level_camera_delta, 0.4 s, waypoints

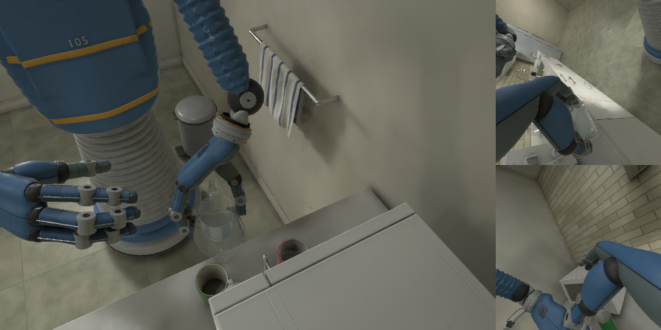R -254 515 369, 83 36 42, 55 -39 -74, 154, tips 26 -17 196, 37 167 199, 7 168 200, -22 168 194. L -79 755 442, 23 86 -45, 96 -13 25, 98, tips 28 -11 198, 37 -134 200, 7 -136 199, -22 -138 193. Camera 882, 0 78 63, 100 0 0

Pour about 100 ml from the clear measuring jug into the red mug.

R500500500500500500500 L479504483512505503485t500466497i500518499m500510499r500504500
